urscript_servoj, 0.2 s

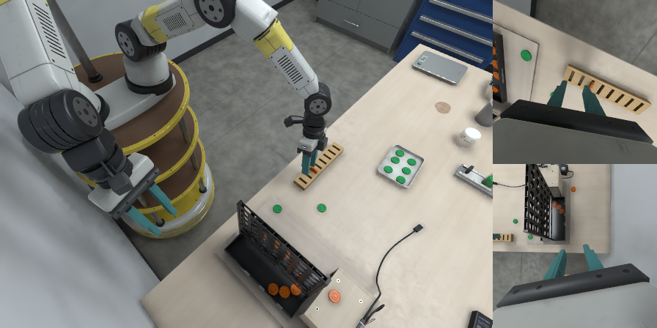R joints -47 27 -62 105 35 43 136, 644 -160 326, 37 9 -93, 23 -97 0, 40. L joints 8 52 -18 81 26 38 -27, 719 316 83, 21 -12 -97, -16 98 -16, 38. Camera 913 -175 840, -39 38 -84, 71 71 -1
servoj([-0.8286, 0.4782, -1.0751, 1.8357, 0.6079, 0.7433, 2.3811]) # right
rq_move(162) # right
servoj([0.1335, 0.9054, -0.3057, 1.4221, 0.4454, 0.6621, -0.4737]) # left
rq_move(167) # left

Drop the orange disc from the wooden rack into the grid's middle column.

servoj([-0.8284, 0.4789, -1.0764, 1.8358, 0.6068, 0.7442, 2.3824]) # right
servoj([0.1542, 0.8672, -0.2812, 1.5018, 0.4186, 0.5096, -0.5907]) # left
